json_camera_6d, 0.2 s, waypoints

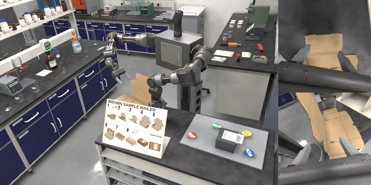R -114 -98 1913, 65 73 -22, -70 45 -56, 84. L 132 159 1687, 9 84 54, -88 32 -34, 80. Base. Camera 1995, -9 -84 -54
{"right": {"position": [-0.114, -0.098, 1.913], "rotation": [0.310, -0.510, -0.802, -0.697, 0.452, -0.557], "gripper": 0.084}, "left": {"position": [0.132, 0.159, 1.687], "rotation": [0.456, 0.442, -0.772, -0.885, 0.317, -0.341], "gripper": 0.080}, "base": [0.000, 0.000, 0.000]}

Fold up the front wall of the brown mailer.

{"right": {"position": [-0.138, -0.088, 1.917], "rotation": [0.415, -0.407, -0.814, -0.683, 0.451, -0.574], "gripper": 0.091}, "left": {"position": [0.125, 0.155, 1.690], "rotation": [0.305, 0.492, -0.816, -0.948, 0.238, -0.211], "gripper": 0.080}, "base": [0.000, 0.000, 0.000]}
